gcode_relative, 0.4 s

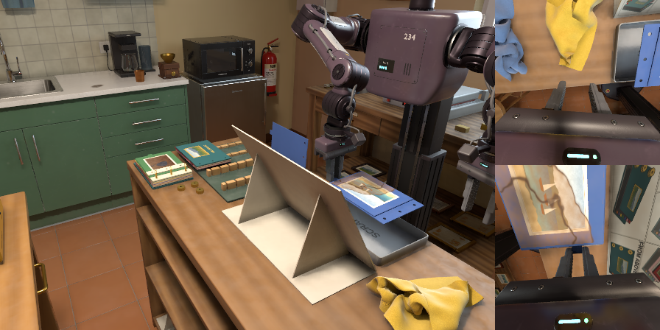R 472 88 125, -5 0 -100, 99 -9 -5, 16. L 460 458 197, 0 0 -100, -26 -97 0, 40. Base. Camera 1204 708 603, -52 -74 -43, -82 57 0

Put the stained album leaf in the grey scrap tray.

T1 G91 G1 X1.9 Y-4.1 Z-67.3 A0.0 B0.0 C0.0 S7.0
